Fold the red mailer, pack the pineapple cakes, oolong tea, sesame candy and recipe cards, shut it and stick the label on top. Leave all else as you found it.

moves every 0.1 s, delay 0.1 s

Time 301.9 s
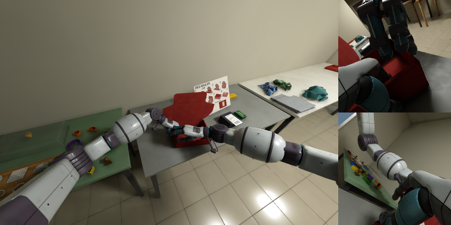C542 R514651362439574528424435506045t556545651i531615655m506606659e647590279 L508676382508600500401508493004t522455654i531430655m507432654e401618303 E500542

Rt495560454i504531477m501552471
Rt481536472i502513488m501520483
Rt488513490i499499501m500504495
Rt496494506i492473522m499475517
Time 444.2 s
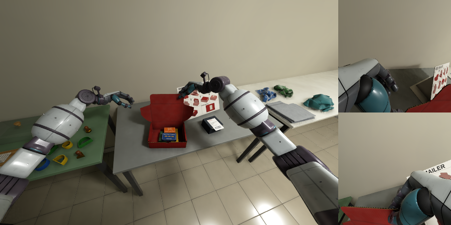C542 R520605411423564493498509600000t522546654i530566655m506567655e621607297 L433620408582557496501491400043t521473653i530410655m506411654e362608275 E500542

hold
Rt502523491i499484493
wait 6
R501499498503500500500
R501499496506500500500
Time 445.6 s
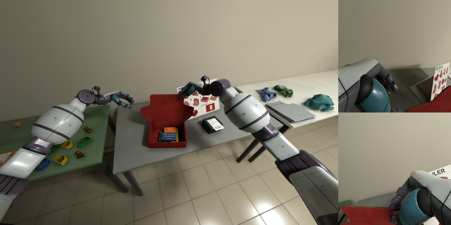C542 R520605410424565501499497600000t522548653i531566655m505566653e623610293 L433620408582557496501491400043t521473653i530410655m506411654e362608274 E500542

R500502490515500501500
R500503490515499500500e508510480
R500504490516499500500i498482492m501496498
R500504490517500501500
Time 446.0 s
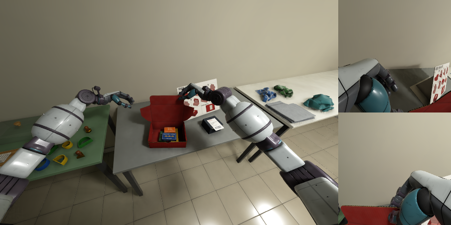C542 R520605406423563514499477597000t523549653i531567655m505565653e626615285 L433620408582557496501491400043t521473653i530410655m506411654e362608275 E500542

R500506490517500501500
R500507490517500500500
R500509491517500500500t501521492i501479492m500497499
R501511491517500500500
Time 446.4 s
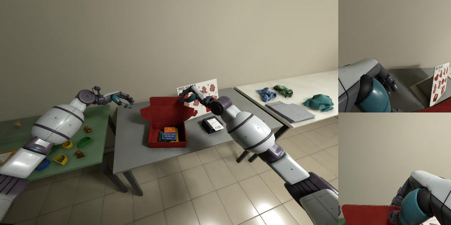C542 R520606403423556530499452587000t523550653i528569655m506565653e627622274 L433620408582557496501491400043t521473653i530410655m506411654e362608275 E500542

R500512492517499500500
R499512492517499500500
R498513493517499500500t495520492m500499500
R498515493517500500500
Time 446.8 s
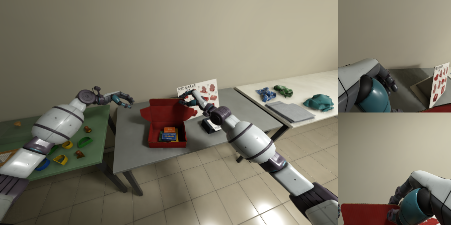C542 R521607400423548541499434575000t527550653i535570657m506564653e629624269 L433620408582557496501491400043t521473653i530410655m506411654e361608275 E500542

R498516495517500500500
R498517495516499500500
R498516496517499500500t495519492i494476489m501497498
R498515496517499500500
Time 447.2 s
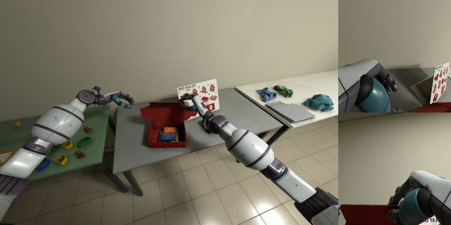C542 R521610397423536552500418557000t526551653i535569656m506566654e631624265 L433620408582557496501491400043t521473653i530410655m506411654e362608275 E500542

R498515497516499500500i494478490m500496498
R499512498514499499500
R499509500508500499500
R500506501503500499500
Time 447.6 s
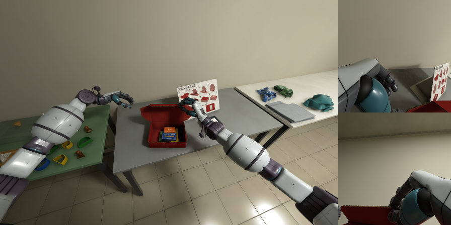C542 R520614395422522559500406535000t522550653i530568655m506567654e631624266 L433620408582557496501491400043t521473653i530410655m506411654e362608275 E500542

hold
hold
R501506501505500500500
R501510500511500500500
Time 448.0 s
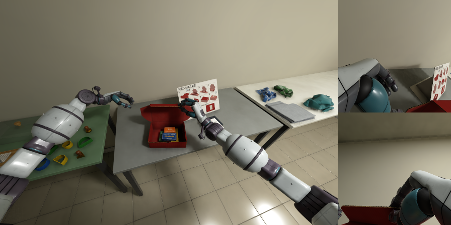C542 R520615395422522559500406534000t522550653i529568655m505567654e630623266 L433620408582557496501491400043t521473653i530410655m506411654e362608275 E500542

R501514499515500500500
R501515500516500500500
R501515500517500500500
R500515501517500500500
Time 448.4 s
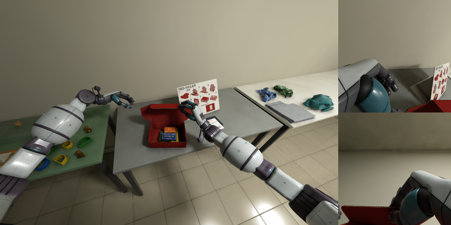C542 R520618394422507562500401512000t522550652i529568655m505567654e625627269 L433620408582557496501491400043t521473653i530410655m506411654e362608275 E500542

R500514502516500500500
R500513502516500500500
R501512503515500499500
R500512503513500499500
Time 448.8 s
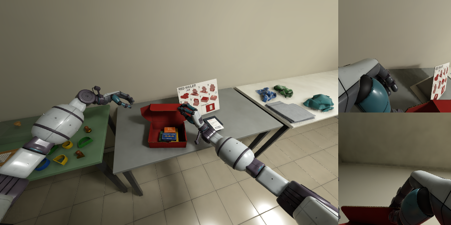C542 R520621394422494563501400491000t521550652i529568655m505567654e620629272 L433620408582557496501491400043t521473653i530410655m506411654e362608275 E500542

R500509503510500500500
R500508503507500500500
R500505503504500500500
hold
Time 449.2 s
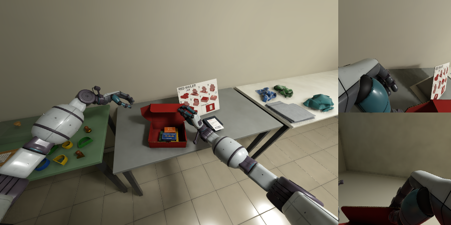C542 R520624394422484561501403476000t521550652i529567655m505567654e614631276 L433620408582557496501491400043t521473653i530410655m506411654e362608275 E500542

hold
hold
R500498501493500499500t500515495i500484494 Lt500499500i500502500m500501500
R500494500487500499500t500505498i500494498m500498499 Lt500500501i500501500m500500501
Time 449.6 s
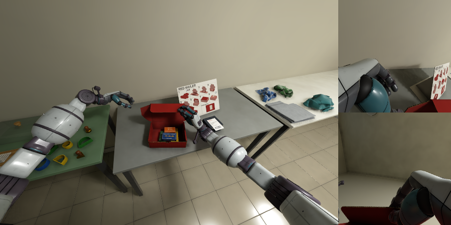C542 R520624394422483560501403474000t521550652i529567655m505567654e613631277 L433620408582557496501491400043t521473653i530410655m506411654e362608275 E500542

R500491499484500499500t500499500i500501500m500501500 Lt500493499i500505499m500502500
R500491499484501499500 Lt500499500i500501500m500501500
R500491500483501499500i500501500m500501500
R501492501482500500500t500499500m500501500e519491490 Lt501492499i500505499m500503499
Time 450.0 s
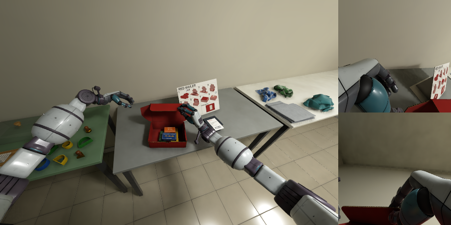C542 R520621394422495563500400493001t521548653i529570656m505569654e620629272 L433620408582557496501491400037t521469653i530414654m506412654e361608275 E500542

R500490502482500500500t500497500i500502500m500503500 Lt500500501i500501500m500501500
R500490503483500500500t500493500i499507499m500507500 Lt500498500i500502500m500501500
R500489503483500499500t500489500i500514499m501511499 Lt500493498i500505499m500504499
R500489504483500499500t500488501i500517499m501511500 Lt500502500i500499500m500501500
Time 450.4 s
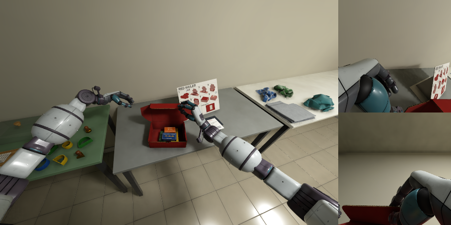C542 R520618395422511562500402518007t521546653i529573656m505573655e627625268 L433620408582557496501491400034t522468653i530415654m506413654e362608275 E500542

R500489504483501499500t500487500i501515497m500511500
R500490504483501500500t500491500i500507498 Li500496501
R500490504483500500500i500499500
R500490505483500500500m500501500
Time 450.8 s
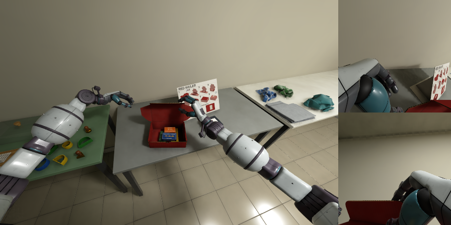C542 R520614396422528556500410544038t521530653i530591653m506586654e631622266 L433620408582557496501491400035t522469653i530414654m506415654e361608275 E500542

R501490506483500499500
R502492505483500499500
R509490501485500500500i500499500
R516491497486501500500
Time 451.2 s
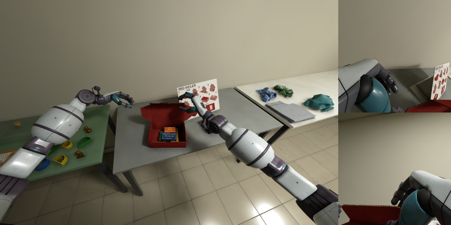C542 R521610398422541547499424565038t521529653i529588654m506587654e632621267 L433620408582557496501491400036t522470653i530414655m506414654e362608274 E500542

R521489496486501499500
R520489497486500499500
R520490499486500500500
R519494501485500500500
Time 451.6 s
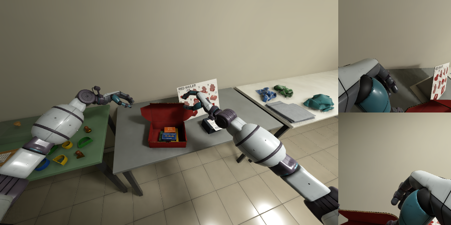C542 R527607396423549540499436577037t521529653i529587654m506587654e636618265 L433620408582557496501491400036t522470653i530414655m506414654e361608275 E500542

R518496503484500499500
R518497506484500499500
R517501507483500499500
R516501508482500500500
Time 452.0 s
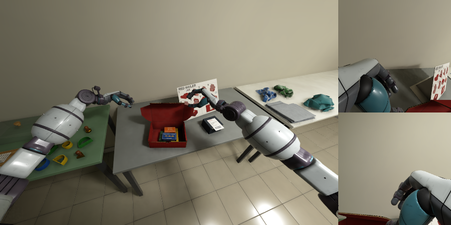C542 R535605397423557528499455589037t521529653i529587654m506587654e643609267 L433620408582557496501491400036t522470653i530414655m506414654e362608275 E500542

R516501510482500499500
R516504510483500499500
R516506511484500500500
R515508511485500500500
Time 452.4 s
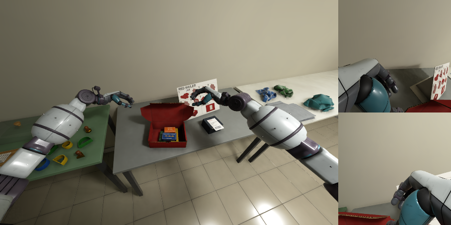C542 R542607400423562513499478598037t521529653i529587654m506587654e645601272 L433620408582557496501491400036t522470653i530414655m506414654e362608275 E500542

R514510511488500501500
R513514510490500501500 L501501500
R512518510492500501500 L505504500
R510519510494500502500 L510506500
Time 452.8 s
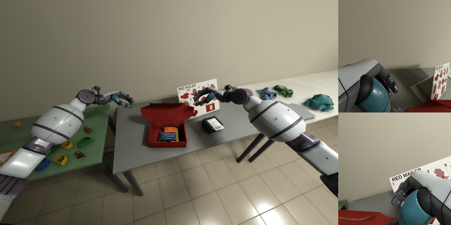C542 R547611404422562501499497600037t521529653i529587654m506587654e644599277 L433620408582557496501491400036t522470653i530414655m506414654e362608275 E500542

R510521511495500502500 L513508500
R509521510496500502500 L513509500500499500500
R506520509496500502500 L513509500
R503519507496501502500 L513510499
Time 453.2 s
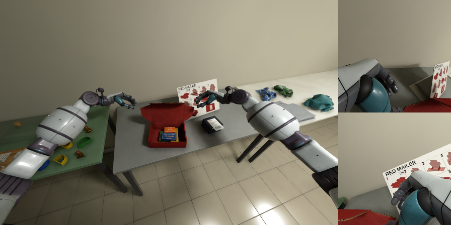C542 R551619408420559496498504600037t521529653i529587654m506587654e641602279 L437623408582557497502491400036t522470653i530414655m506414654e363610275 E500542

R499516506 L513510499
R495514503498500501500 L512510499
R491513501 L512509499
R489512500 L512509499
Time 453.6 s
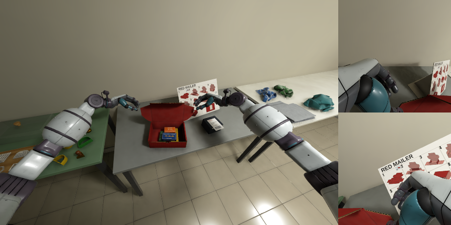C542 R551626410418557494498509600037t521529653i529587654m506587654e638605281 L443627408582557497502491400036t522470653i530414655m506414654e365612275 E500542

R487510499 L513509499
R487509499 L513509499
R487508498 L513508499
R489508499 L512508500
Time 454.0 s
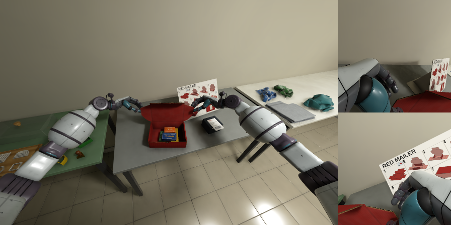C542 R546630410418557493498509600037t521529653i529587654m506587654e635607281 L448631407582557497502491400036t522470653i530414655m506414654e368615275 E500542

R493505499 L508505500
hold
hold
R500500500
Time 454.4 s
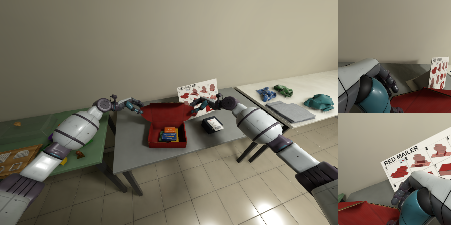C542 R543632409418557493498509600037t521529653i529587654m506587654e634609281 L451633407582557497502491400036t522470653i530414655m506414654e369616276 E500542

hold
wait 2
R499501500
hold
hold
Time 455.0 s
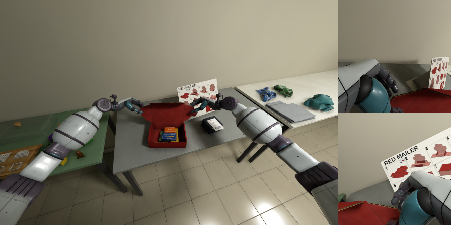C542 R543633409418557493498509600037t521529653i529587654m506587654e634609282 L451633407582557497502491400036t522470653i530414655m506414654e369616276 E500542

hold
R502500501t500501500m500499500 L502500501t500498500i500501500m500501500
Rt500504500i500496500m500495500 L503500502t500494500i500505500m500504500
R502500501
Rt500504500m500495500 Li500505500m500504500
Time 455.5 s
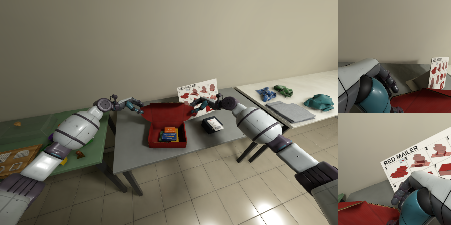C542 R543633410418557493498509600035t521530653i529586654m506586654e634609282 L452633408582557497502491400032t522468653i530416655m506416654e370616276 E500542

Rt500503500i500496500m500495500 Lt500496500i500505500m500504500
Rt500503500m500495500 Li500505500m500504500
Rt500503500i500496500m500495500 Lt500496500i500505500m500504500
Rt500503500i501496500m500495500 Lt500496500i500505500m500504500
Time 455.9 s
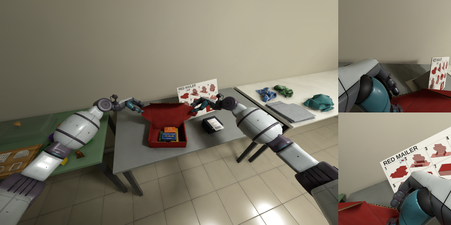C542 R544633410418557493498509600024t521535653i529580654m506578654e634609282 L452633408582557497502491400020t522462653i530423655m506422654e370616276 E500542

Rt500503500i501496500m500495500 Lt500496500i500505500m500504500
Rt500504500i500496500m500495500 Lt499496500i500505500m500504500
Rt500504500i500496500m500495500 Lt499496500i500505500m500504500
Rt500504500i500496500m500495500 Lt500496500i500505500m500504500
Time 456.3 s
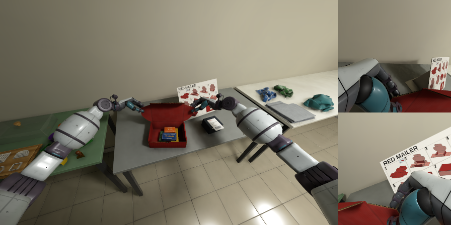C542 R544633410418557493498509600016t522538653i530576654m506573654e634609282 L452633408582557497502491400011t522458653i530428655m506426654e370616276 E500542

Rt500504500i500496500m500495500 Lt500496500i500506500m500504500
Rt500504500i500496500m500495500 Lt500495500m500505500
Rt500504500i500496500m500496500 Lt500501500i500502500m500505500
Rt500504500i500495500 Lm500505500
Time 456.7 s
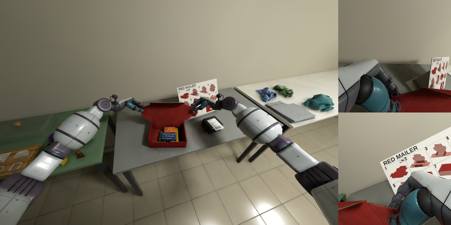C542 R544633410418557493498509600006t522543653i530572654m506567655e634609282 L452633408582557497502491400002t521454654i530433655m506431654e370616276 E500542

Rt500499500i500495500m500500499 Lt500493498i500506498m500500499
Ri500495500 Lt501484495i499511496m500501498
Rt500508497i500497498m500496498 Lt502477492i499515494m501503497
Rt501517495i499493496m501493498 Lt502478492m501505497
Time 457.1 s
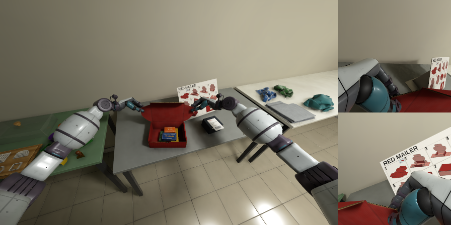C542 R544633410418557493498509600002t522543653i530566655m506566654e634609282 L452633408582557497502491400000t521454653i530435655m506433654e370616276 E500542

Rt502522493i499490495m501492497
Lt502480493i499516494m500505498
Rm500492496
R500500500500501500500 L500500499
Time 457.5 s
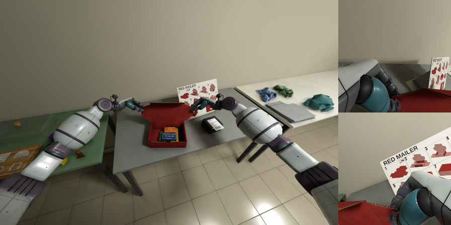C542 R544633410418557493498509600000t522547653i529565653m506565654e634609282 L452633408582557497502491400000t521452653i529435655m506434653e370616276 E500542

R500500498500504500500 L500500497500497500500
R500500496500506500500 L500500495500494501500
R500500493500509499500 L501500493500491501500
R499499491500512499500 L501500491500489501500
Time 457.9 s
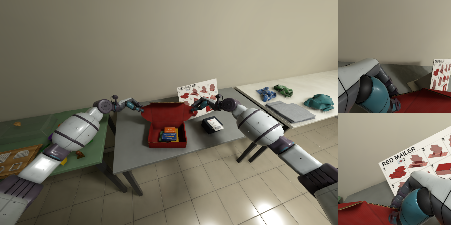C542 R544633409418557498504509600000t522547653i529565653m505565654e635609280 L452632407582558502508491401000t521452653i528435655m506434653e368616274 E500542

R499499490499513499500e511498486 L502500490500487501500
R498499490499514499500 L502500490500486502500
R497499491500515499500i500491496m501490495 L503500490500486502500
R496499490500515499500 L505500490500485501500
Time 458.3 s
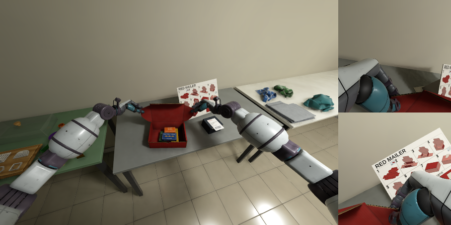C542 R543632406420559513523509597000t521547653i529564653m505566655e639608274 L452632404579559517527492404000t520452653i528435655m506433654e366618268 E500542

R495499490500516499500 L506499490500484501500
R494499490500517499500 L507499490500484502500
R492499490500517499500 L508499490500483502500
R491500490500517498500 L510500490500483501500
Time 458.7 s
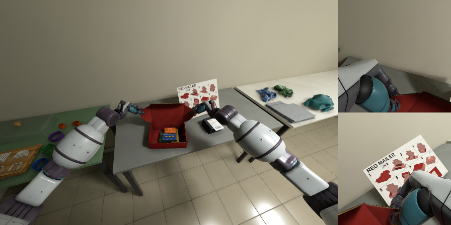C542 R543632402427560531544508589000t521547653i530564653m505566655e636617268 L453632400572561534548492412000t520452653i528435655m506432654e371627262 E500542

R491500491500517498500e474527495 L511501490500483501500e531526494
R490500491499517499500 L512500491499483502500
R489500492499518499500 L512500492499483502500
R489500493500518498500 L513500493500483502500
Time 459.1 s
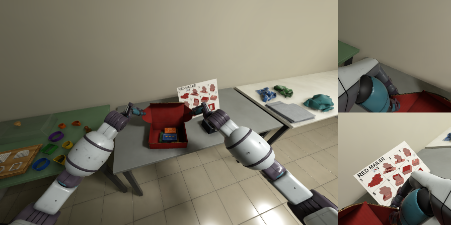C542 R540632399437562547564507576000t521547653i530565653m505565654e626628265 L456632397560562550568493427000t520451653i528435655m506433654e383637258 E500542

R489501493500517498500 L512501493500483502500
R488501494499517498500e465520506 L513501493500483502500
R488501494499517499500 L513501495500483502500t504481493i501516493
R488500495500517499500 L513501496499483502500e538513510
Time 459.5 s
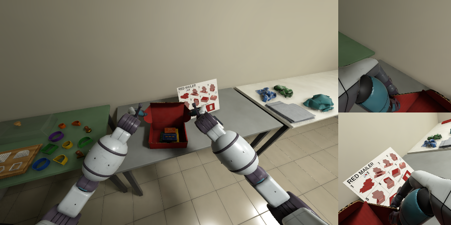C542 R537631397454563563583505556000t521547653i530565653m505565654e609639266 L459631395543563565585495448000t520452653i529434655m506433654e402648259 E500542

R488501496500517498500 L513501496499484502500
R488501497499514498500 L512500496500486501500
R492501498499509499500 L509500498500492501500
hold
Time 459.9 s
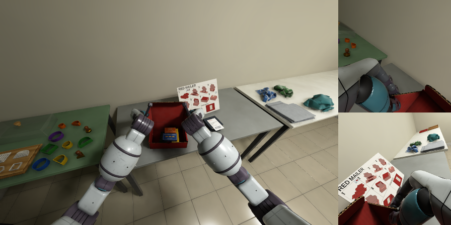C542 R534631395467563570592503540000t521547653i530565653m505565654e599644268 L462631393530564571593496464000t521452653i531434655m506433654e412651261 E500542

hold
Rm502490495
Rt502513496i500494498m501493497 L503501500500500500500t502487495i498512495m500503498
R496501500499503500500t500504499i500498499m500498499e495500504 L504501500500497500500t501496499i499503499m500501500
R494501498499505500500t500499500i500501500m499500500 L506501499500495500500t500501500i501500500m500499500
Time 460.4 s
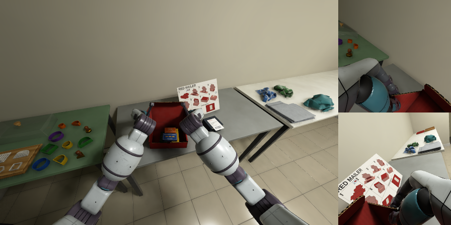C542 R534631395469564571592503538000t522547653i530566654m505565654e596645269 L462631393528564572594497466000t521452653i530434655m506433653e414651262 E500542

R492501498500505500500m500501500 L508501499499496500500i501499500
R492501498t500499500 L508501498t500501500m500499500
R492501497499497500500i500501500m500501500 L509501498499503500500t500501500i500500499m500499500
R491501497498492500500t500497500i500503500m500503500 L510501497499508500500t500504500i500498499m500497500
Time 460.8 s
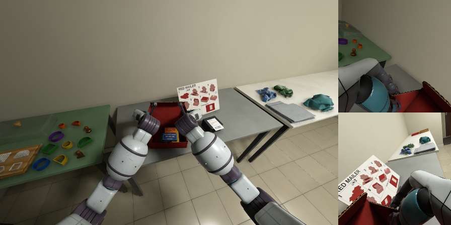C542 R532631394473563572594503533002t521545653i530568654m505567655e592645271 L464631393525564573595497470002t521453653i531431656m506431654e419652263 E500542

R492501497499488500500t500493500i500508500m500510500 L509500497499512500500t500507500i500492499m500493500e482497496
R493501497499486501500t500490500i500512499m500514499 L507500497499514499500t500510500i499487498m500490500
R495501497499484501500t500488500i500516499m501514500 L505499497499516499500t500511500i499485497m500488500
R496500498499483501500t500489500i499516499m501511500e531488495 L504499497499517498500t500512500i498485497m500488500e470492494
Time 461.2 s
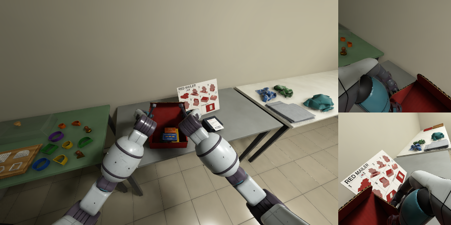C542 R528631392461564566588504548021t521538653i530579654m505578654e597644269 L468631391537565567589496455020t521461653i531419655m506423654e413651261 E500542

R500499499499482501500t500493500i499512499 L501499498499517499500t500507500i498490498
R502499500499482501500t500498500i500507500 L498499499499518499500
R503500501499482502500 L497499501499518499500i499499501m500498501
R503500501499482502500i500499501 L496500501499518498500i500503501e463482498
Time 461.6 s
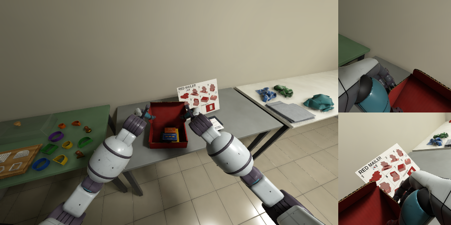C542 R527631391446565553573505568041t521530653i529594653m506587654e609639267 L469631390552566555576494435041t521470653i529406652m506413654e401647260 E500542

R504500501499482501500i500496501 L496500502500517498500i500505502
R505500502499483501500i500494501 L496501502500517499500i501506501m500501500
R504500503499483501500i501493501 L497501503499518499500i501507501m500502500
R504500503499482501500i501493500e529472505 L496500504499518499500i501506500
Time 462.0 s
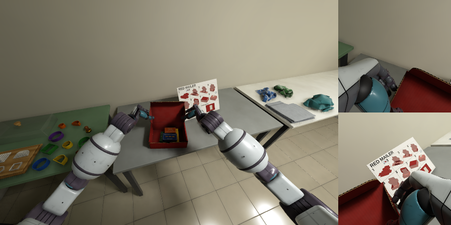C542 R528631391434565538555507583039t521530653i529593654m506586654e622631266 L468631390564565540558493419040t521470653i529409654m506412655e387640259 E500542

R503500504499482501500i501493500 L496500504499518499500i501506500
R503500504499482501500i500493500 L496500503499518499500i501505500
R503500503500482501500i500494500 L496500503500518499500i501505500
R505499503500483501500 L495499504500517499500
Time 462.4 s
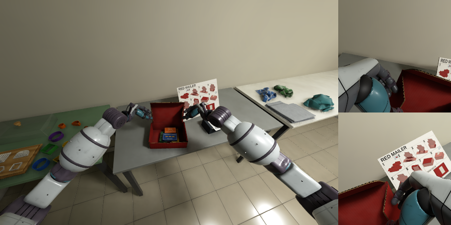C542 R529631392426565517529508595036t521530653i530586655m506586654e634617270 L467631390573565520533492406036t521470653i530414655m506414655e373628263 E500542

R505500504499483501500i501497499 L495499505500517499500e479473513
R505500505499483501500 L496499505499517499500i501501500
R504500505500485501500 L496499505500515499500i501500500
R503500504500488501500i500501500 L496500503500512499500i501499500
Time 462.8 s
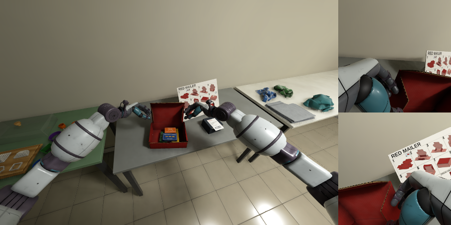C542 R531631393423564499507509599034t521530653i530583654m506586654e639608274 L465631392576565502510491401035t521470653i530417654m506414655e366618268 E500542

R501499502500493501500i500502500 L498500501500507499500
R500499500500497500500i500503500 Li500498500
hold
Ri500503501e502497501 Li500498500
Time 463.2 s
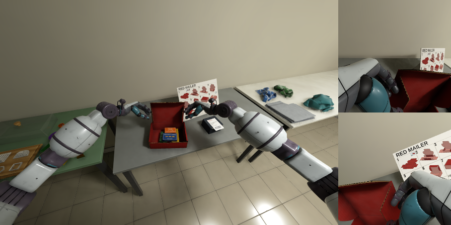C542 R532631393423564494500509600035t521530653i530584654m506586654e639607276 L464631392577564498504491400036t521470653i530415654m506414655e366617270 E500542

Ri500503501
R500500500
Ri500503501
Li500499501
